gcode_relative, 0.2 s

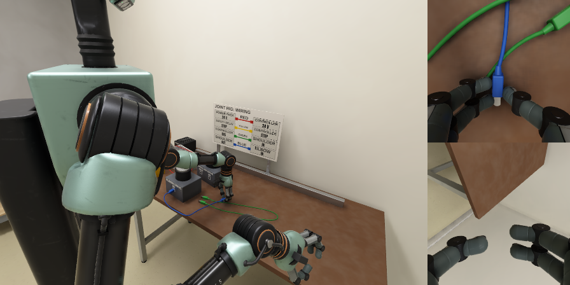R 471 -312 235, 78 -14 -61, 62 24 75, 23, tips 0 -20 129, 12 19 131, -12 20 131. L 541 260 20, 0 0 -100, -8 100 0, 10, tips 0 13 146, 12 -16 147, -12 -12 147. Base. Camera 58 -528 717, 42 82 -38, 89 -45 2

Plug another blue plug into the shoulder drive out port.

T1 G91 G1 X0.0 Y0.0 Z0.0 A0.0 B0.0 C0.0 S22.9
T2 G91 G1 X0.0 Y0.0 Z0.0 A0.0 B0.0 C0.0 S0.0
T2 M100 (thumb) 0.0 -1.2 -1.7
T2 M100 (index) 0.0 -0.5 -0.7
T2 M100 (middle) 0.0 0.0 -0.6
